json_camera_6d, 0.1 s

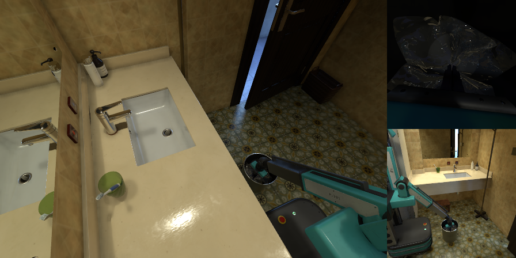R 501 397 1495, 0 60 80, 56 67 -50, 2. Camera 1523, 0 -60 -80
{"arm": {"position": [0.501, 0.397, 1.495], "rotation": [0.830, -0.447, 0.334, 0.558, 0.666, -0.495], "gripper": 0.002}}

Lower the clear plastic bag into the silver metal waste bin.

{"arm": {"position": [0.501, 0.398, 1.496], "rotation": [0.830, -0.447, 0.334, 0.558, 0.666, -0.495], "gripper": 0.042}}
